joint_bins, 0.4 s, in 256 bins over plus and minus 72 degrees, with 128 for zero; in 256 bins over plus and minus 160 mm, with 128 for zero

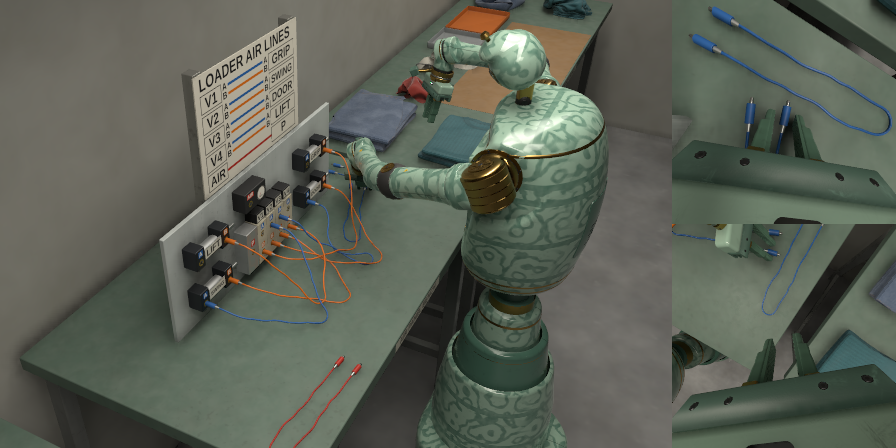R joints 67 77 -49 123 128 -112 36, 399 -336 225, 15 15 -98, 71 -71 0, 26. L joints 70 -17 -82 36 92 -58 -10, 540 -187 16, 15 -50 -85, -95 -30 1, 26. Torso joints 358. Base. Camera -254 1625 1234, 36 -74 -57, -89 -45 1

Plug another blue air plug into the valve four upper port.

128 128 128 128 128 128 128 59 128 128 128 129 128 128 129 41 128 128 128 128
